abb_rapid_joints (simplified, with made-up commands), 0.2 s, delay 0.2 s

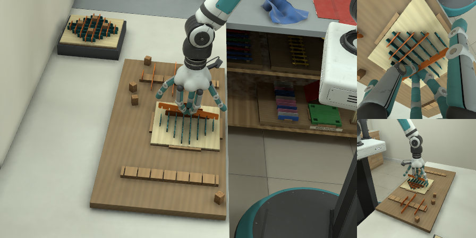R joints -23 34 114 1 30 -71, 506 190 90, 2 2 -100, -5 100 2, 1, tips 0 -8 146, 97 -32 142, 6 7 147, -7 7 147, -94 -30 142. Torso joints 710. Camera 292 1443 1068, 15 -77 -63, -97 -25 7
MoveAbsJ [-22.8,34.3,114.2,0.9,29.8,-71.0], v10, fine, tool0;
g_MoveTo 1.3;
Set_thumb [0.0,-7.5,146.1];
Set_index [97.0,-32.0,141.8];
Set_middle [5.6,6.6,147.0];
Set_ring [-7.0,6.8,147.2];
Set_little [-93.6,-30.3,142.5];
Set_torso [710.0];

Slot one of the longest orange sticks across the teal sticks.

MoveAbsJ [-21.7,35.0,115.4,1.8,26.7,-80.3], v40, fine, tool0;
g_MoveTo 0.0;
Set_thumb [0.0,-3.4,143.7];
Set_index [101.6,-33.5,138.0];
Set_middle [-0.2,0.9,142.4];
Set_ring [-1.7,2.5,143.5];
Set_little [-93.5,-30.3,142.5];
